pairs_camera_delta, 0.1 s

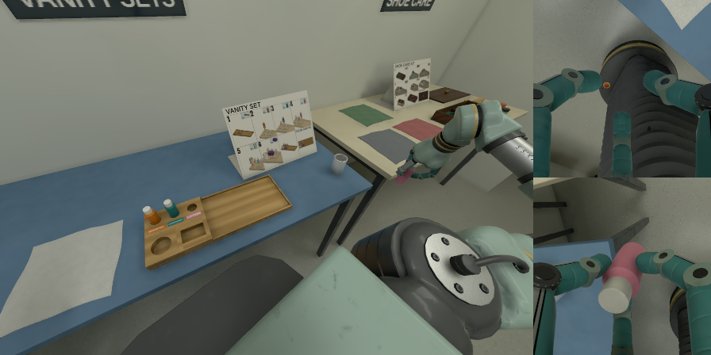R 490 -23 616, 6 44 89, -23 88 -42, 26, tips 0 -20 146, 19 11 146, -19 11 146. L -447 253 257, 0 71 70, -7 -70 71, 43, tips 0 30 147, 25 -15 147, -26 -15 147. Base. Camera 560, 0 -71 -70

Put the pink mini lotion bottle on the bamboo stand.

R: position x=+1 y=+0 z=+0 rotation rx=+0.0 ry=-0.1 rz=+0.1 grip=-16 thumb thumb_x=+0 thumb_y=+12 thumb_z=-5 index index_x=-18 index_y=-9 index_z=-9 middle middle_x=+19 middle_y=-10 middle_z=-10 | L: position x=+1 y=+0 z=-1 rotation rx=+0.0 ry=-0.1 rz=+0.1 grip=+1 thumb thumb_x=+0 thumb_y=+0 thumb_z=+0 index index_x=+1 index_y=-1 index_z=+0 middle middle_x=-1 middle_y=-1 middle_z=+0 | base forward=+5 left=+6 turn_left=-0.8
